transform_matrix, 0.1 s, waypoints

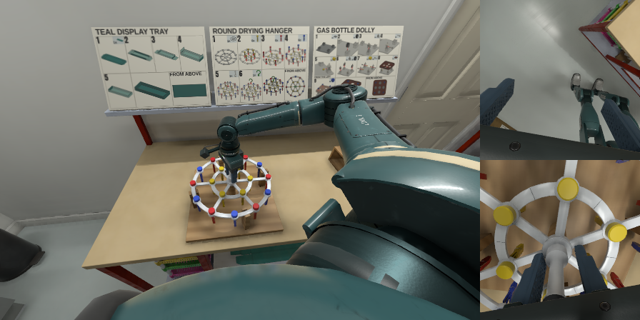R 453 -282 952, 0 0 -100, 99 -16 0, 37. L 406 398 1162, 0 0 -100, 0 -100 0, 110. Base. Head -37 42. Camera 96 -51 1413, 59 -45 -67, -61 -79 0
right matrix: 0.157 0.988 0.002 0.453 0.988 -0.157 -0.004 -0.282 -0.004 0.002 -1.000 0.952; gripper: 0.037
left matrix: 1.000 0.001 0.000 0.406 0.001 -1.000 0.000 0.398 0.000 0.000 -1.000 1.162; gripper: 0.110
base: 0.000 0.000 0.000
head: -0.653 0.728

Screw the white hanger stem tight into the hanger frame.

right matrix: -0.510 0.860 0.001 0.453 0.860 0.510 -0.002 -0.282 -0.003 -0.001 -1.000 0.952
left matrix: 1.000 0.001 0.000 0.406 0.001 -1.000 0.000 0.398 0.000 0.000 -1.000 1.161
head: -0.640 0.730
